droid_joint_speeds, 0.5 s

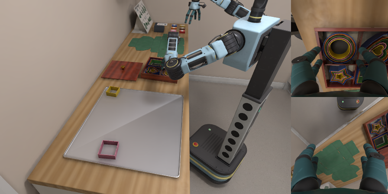R joints 96 30 -68 73 -92 115 134, 540 -180 1161, 0 0 -100, 0 100 0, 112, tips 19 -66 131, 19 66 131, -19 66 131, -19 -66 131. L joints 48 49 -52 114 -113 103 83, 430 204 936, 0 0 -100, 87 49 0, 90, tips 18 54 131, 19 -53 131, -19 -53 131, -19 53 132. Torso joints 729. Base. Camera -263 1132 1589, 56 -55 -63, -70 -71 0

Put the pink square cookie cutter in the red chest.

[0.00, 0.00, 0.00, 0.03, 0.01, 0.01, 0.02, 0.00, 0.000, 0.000, 0.000, 0.000, 0.000, 0.000, 0.000, 0.000, 0.000, 0.000, 0.000, 0.000, -0.01, 0.02, 0.01, 0.02, 0.01, -0.01, 0.00, 0.19, 0.000, 0.000, 0.000, 0.000, 0.000, 0.000, 0.000, 0.000, 0.000, 0.000, 0.000, 0.000, 0.000, -0.047, 0.095, -0.223]
